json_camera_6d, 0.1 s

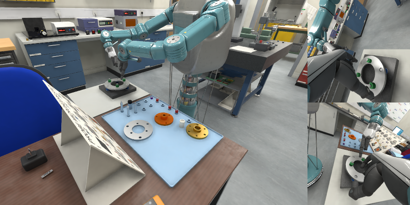R -262 -262 1117, 23 81 54, 22 50 -84, 30, tips 16 16 107, 16 78 107, 6 44 74. L -208 -183 994, -29 83 49, 21 55 -81, 72, tips 15 12 123, 15 -106 124, 6 -43 75. Base. Camera 514, 3 -85 -53
{"right": {"position": [-0.262, -0.262, 1.117], "rotation": [0.949, -0.309, 0.064, 0.219, 0.501, -0.837], "gripper": 0.030, "thumb": [0.016, 0.016, 0.107], "index": [0.016, 0.078, 0.107], "middle": [0.006, 0.044, 0.074]}, "left": {"position": [-0.208, -0.183, 0.994], "rotation": [0.933, 0.128, 0.336, 0.215, 0.550, -0.807], "gripper": 0.072, "thumb": [0.015, 0.012, 0.123], "index": [0.015, -0.106, 0.124], "middle": [0.006, -0.043, 0.075]}, "base": [0.000, 0.000, 0.000]}

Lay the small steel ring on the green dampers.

{"right": {"position": [-0.262, -0.261, 1.117], "rotation": [0.949, -0.308, 0.064, 0.219, 0.502, -0.837], "gripper": 0.030, "thumb": [0.015, 0.015, 0.107], "index": [0.015, 0.078, 0.107], "middle": [0.006, 0.044, 0.074]}, "left": {"position": [-0.208, -0.183, 0.993], "rotation": [0.933, 0.128, 0.336, 0.215, 0.551, -0.806], "gripper": 0.072, "thumb": [0.015, 0.012, 0.123], "index": [0.015, -0.106, 0.123], "middle": [0.006, -0.044, 0.075]}, "base": [0.002, 0.006, 0.034]}
